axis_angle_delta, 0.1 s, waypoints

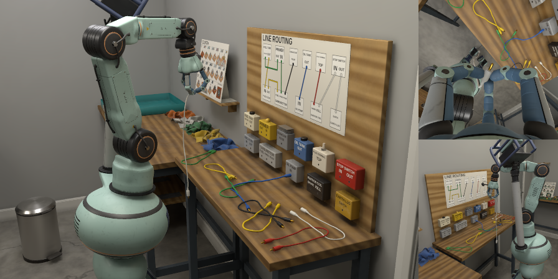R 240 106 381, 16 6 -99, 34 -94 0, 10, tips 0 -16 132, 8 7 130, -11 7 131. Base. Camera -287 -1497 714, 33 90 -29, 94 -35 -2

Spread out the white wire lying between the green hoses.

position: -0.1 0.0 0.0; rotation: 0.01 -0.12 0.99 0.7; gripper: 0.0; thumb: 0.0 0.5 -0.3; index: -0.1 -0.4 -0.2; middle: 0.3 -0.6 -0.3
base: 0.0 0.0 0.0
